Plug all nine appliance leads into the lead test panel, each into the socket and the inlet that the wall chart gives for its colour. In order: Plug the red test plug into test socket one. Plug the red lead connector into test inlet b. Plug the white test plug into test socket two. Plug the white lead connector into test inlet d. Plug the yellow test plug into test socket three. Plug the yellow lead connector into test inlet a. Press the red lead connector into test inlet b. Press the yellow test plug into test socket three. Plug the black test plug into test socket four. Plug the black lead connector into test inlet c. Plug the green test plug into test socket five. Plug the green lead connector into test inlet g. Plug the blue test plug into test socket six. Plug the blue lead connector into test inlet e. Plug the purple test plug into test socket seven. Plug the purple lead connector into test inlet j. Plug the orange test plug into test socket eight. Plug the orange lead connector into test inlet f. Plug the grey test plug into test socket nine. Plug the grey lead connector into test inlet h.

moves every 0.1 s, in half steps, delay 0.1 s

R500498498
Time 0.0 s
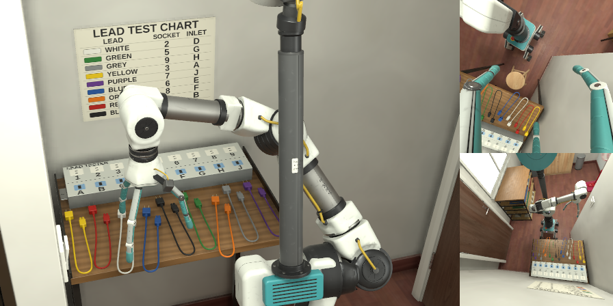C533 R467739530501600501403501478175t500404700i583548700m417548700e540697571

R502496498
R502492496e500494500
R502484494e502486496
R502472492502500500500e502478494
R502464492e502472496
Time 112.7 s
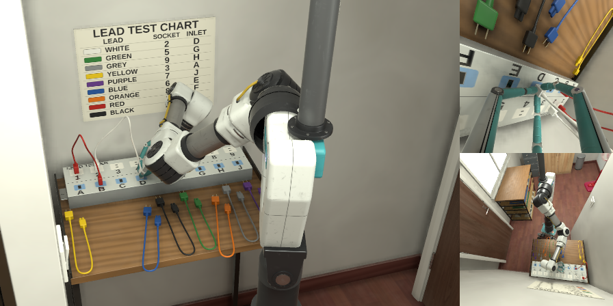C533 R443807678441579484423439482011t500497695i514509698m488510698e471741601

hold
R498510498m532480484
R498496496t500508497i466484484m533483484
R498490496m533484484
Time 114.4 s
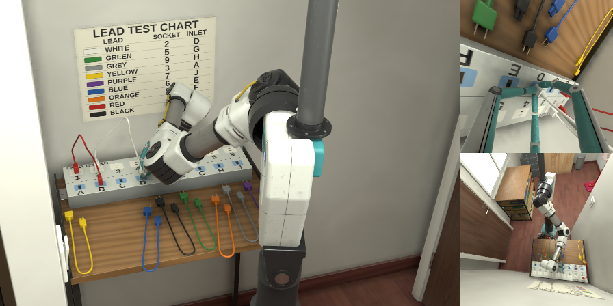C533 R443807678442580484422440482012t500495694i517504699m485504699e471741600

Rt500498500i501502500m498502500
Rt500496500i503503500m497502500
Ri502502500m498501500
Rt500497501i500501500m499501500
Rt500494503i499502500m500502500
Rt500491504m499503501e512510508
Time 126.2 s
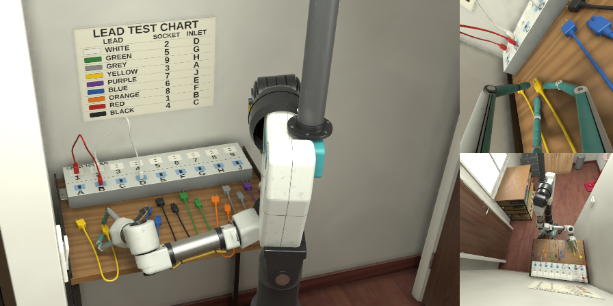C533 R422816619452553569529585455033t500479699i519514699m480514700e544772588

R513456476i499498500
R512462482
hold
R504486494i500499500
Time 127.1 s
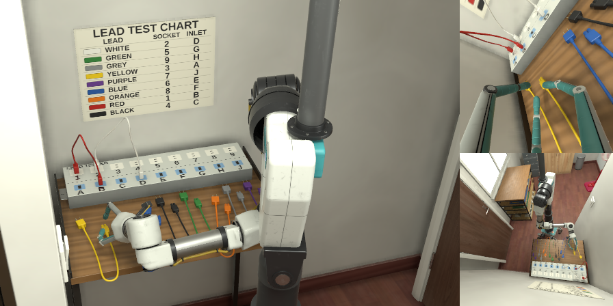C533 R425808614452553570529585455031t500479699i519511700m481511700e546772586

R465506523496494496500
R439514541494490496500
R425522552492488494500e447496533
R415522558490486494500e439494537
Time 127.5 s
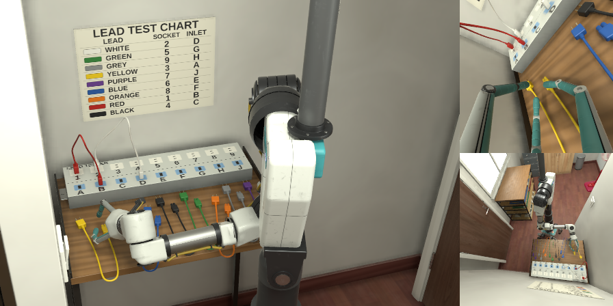C533 R418810618450556567532583454036t500476700i521512700m479512700e542772588

R415518554490484494500
R427512544492486494500
R445508533494488496500
R468504519
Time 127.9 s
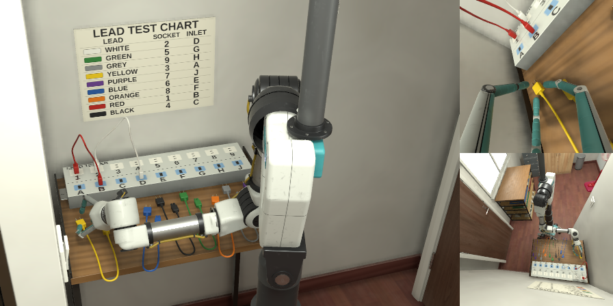C533 R404814627448561560539579453036t500476700i521512700m479512700e532770594

hold
hold
hold
R502508498500504500500
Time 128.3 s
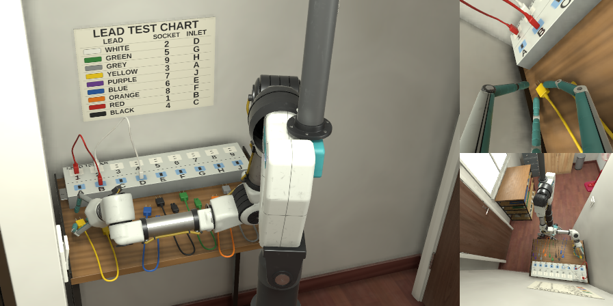C533 R401815628447562558540579453036t500476700i521512700m479512700e529770596

R502520498500508500500
R500522498500508500500
R500516500
R500506500
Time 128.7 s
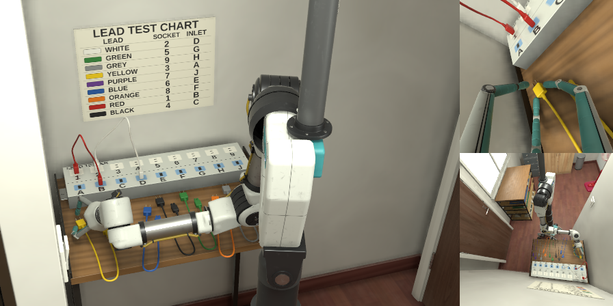C533 R401818629449562560539579452036t500476700i521512700m479512700e528770595

hold
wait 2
Ri501501500
Rt500506500i495498500m506498500
Rt500511500m510495500
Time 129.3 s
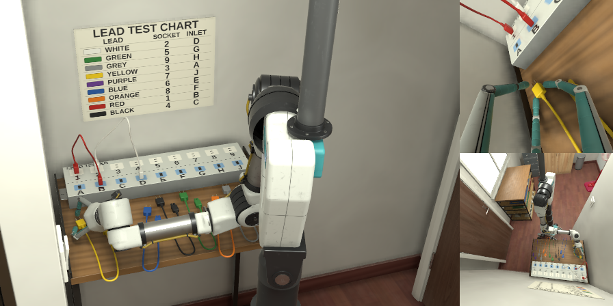C533 R401818629449562560538579452035t500476700i521511700m479511700e527770595

Rt500505500i495498500m505498500
Ri498499499
Rt500503498i491496497m508496497
Rt500511496i483491494m517491494
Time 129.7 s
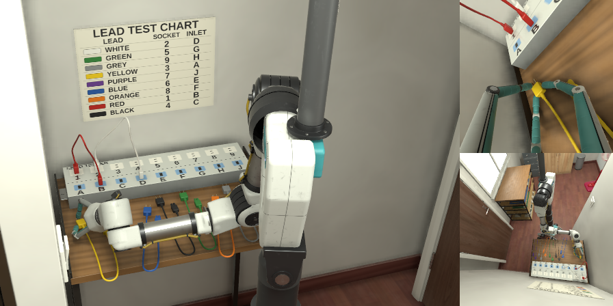C533 R401818629449562560538579451025t500483699i518509700m483509700e527770595

Rt500517493i475487490m525487489
Rt500513495i474489490m525489489
Rm525490490
Rt500508498i474490490
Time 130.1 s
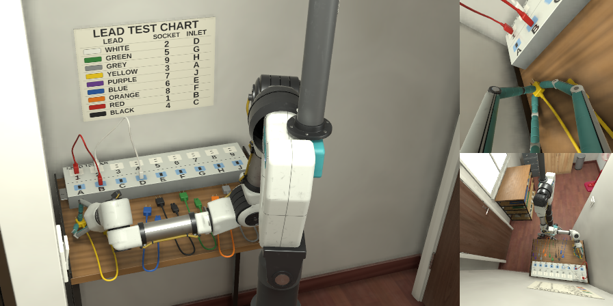C533 R401818629449562560538579452015t500493695i517505699m485505699e527770595

hold
Rm525491490
R502496498
R502494498i473491489
R502486498
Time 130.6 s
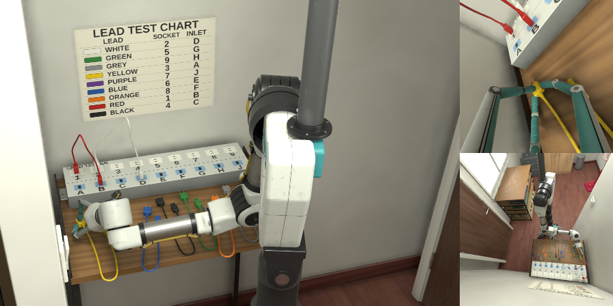C533 R401818629449562560538579452015t500492696i517505699m485505699e527770595

R504476500
R508456506498498500500
R518432516492494500500m526492490
R533414527488490500500
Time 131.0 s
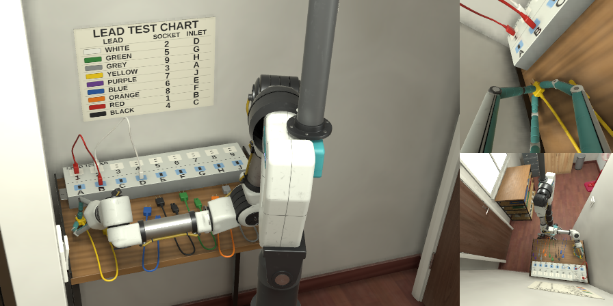C533 R401816629449562559539578451015t500492696i517505699m485505699e528770595

R549408535486486500500
R563412539482488502500e567484556
R569416540478494507500
R571420540474500511500i472492489
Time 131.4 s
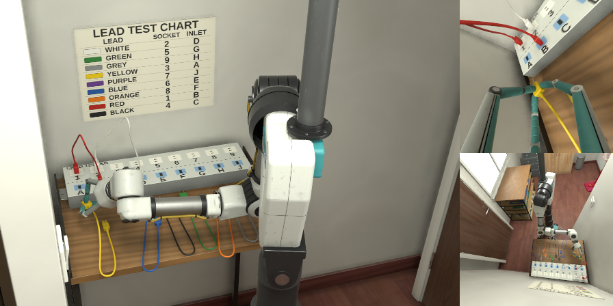C533 R408802634445566551542575448015t500493696i517505699m485505699e536768604

R575424540472504511500
R579428540472506511500
R583432540470508511500m527493489e575480524
R585434538470510511500m527493490e574480516
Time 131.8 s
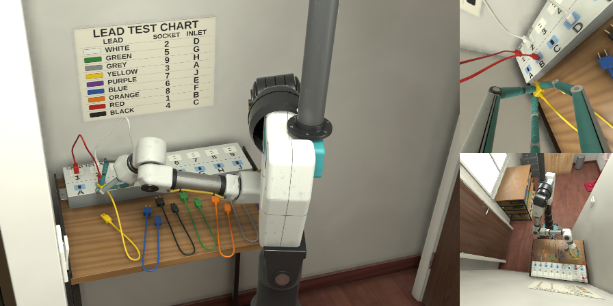C533 R419790640441570541537568437014t500493696i517506699m485505699e548765611

R585436538470510511500i473492490e570480510
R583438538470512511500t500507498
R583442540468512509500
R585446542466514509500i472493489
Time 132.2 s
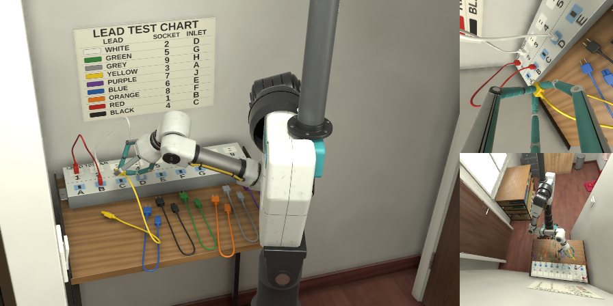C533 R433780647439573531529558424014t500493696i517506699m485505699e560762613

R585450544466516507500e552480505
R585454546466518507500m527493489e546482501
R585456546466518507500e538484499
R585456548464520505500t500506498e534484505
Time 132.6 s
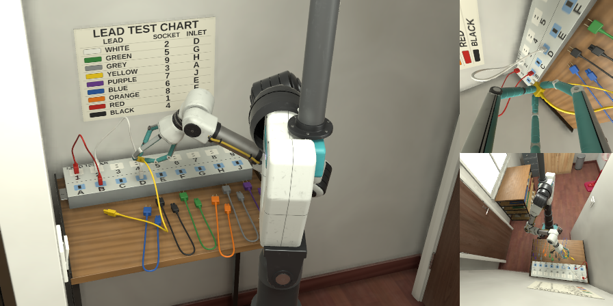C533 R446772654438575522520542412014t500494696i517506699m485506699e569758614

R587454550462522505500m527494490e526484509
R587452550460524503500i471493489e520484514
R589454548458526503500e514484516
R587456548454528501500i471494489e508484520
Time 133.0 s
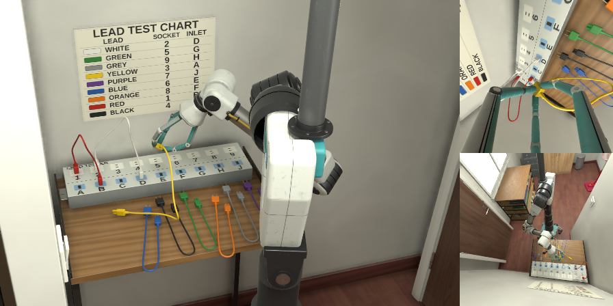C533 R461766662438577513508523403014t500494696i517506699m485506699e575756614

R585460552452532501500t500505498e501484526
R577464554450536499500e507474538
R569470556448538497500e521460550
R555476555448540495500e531446557
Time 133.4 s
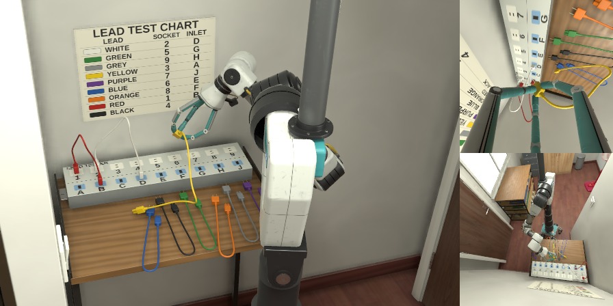C533 R475759671438579503490496401014t500494696i517507699m485506699e576753617

R539484553450542495500e531442557
R519492550450544493500t500504499e511452556
R497500548452544493500
R473506547452546493500
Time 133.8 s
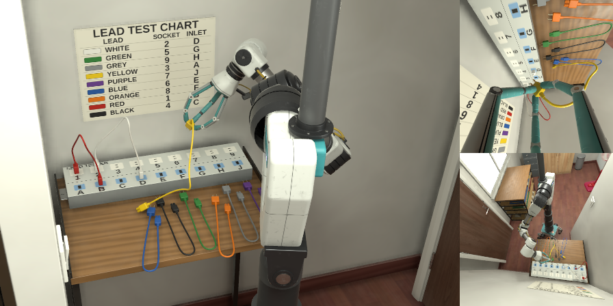C533 R483757679440580494467469411014t500494696i517507699m485506699e581745626

R451512547454546491500i470494489
R433520542458546491500
R417530536462542491500
R409538526468538493500t500504499m527495490
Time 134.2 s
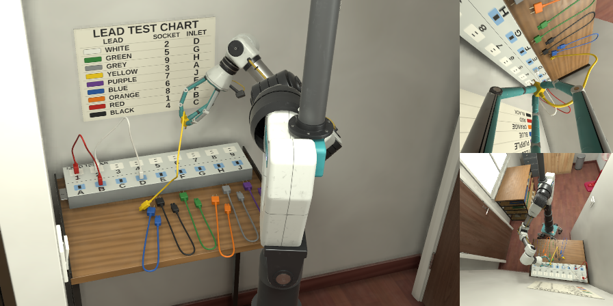C533 R477759687442580487444449434014t500494696i517507699m485506699e574742634

R402540518474534495500
R402542514480530496500
R402542510484528496500t500503499
R404542508488524496500m528495490
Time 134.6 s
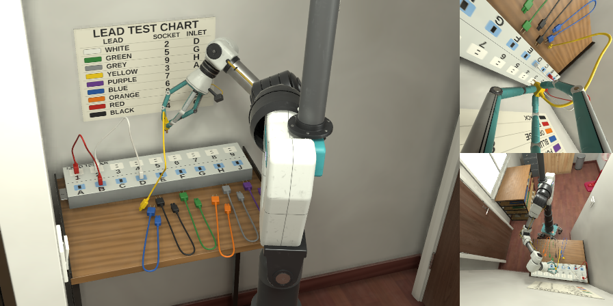C533 R461766691442580485431442456014t500494696i517506699m485506699e563741640

R406540506490522498500
R408542504492516498500i470495489
R410548502496510500500
R410556502i470495488
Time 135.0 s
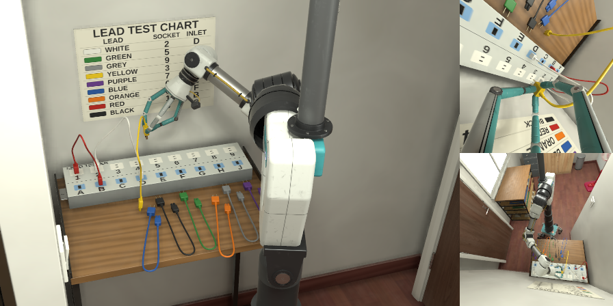C533 R445774692442580486425441470014t500494696i517507699m485506699e553741643

R412562504500504500500
R416566504
R426574504
R440576499t500502499
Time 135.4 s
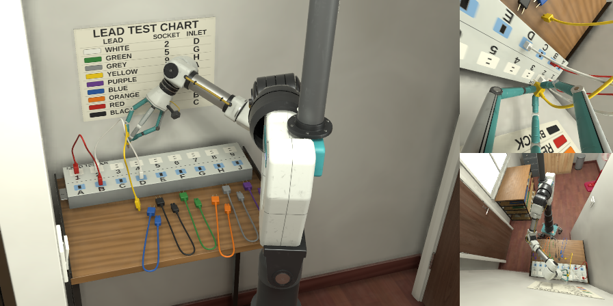C533 R430784693442581487424441472014t500494696i517507699m485506699e542741645

R458568499
R474554499i469495488
R488542498502500502500
R496528498
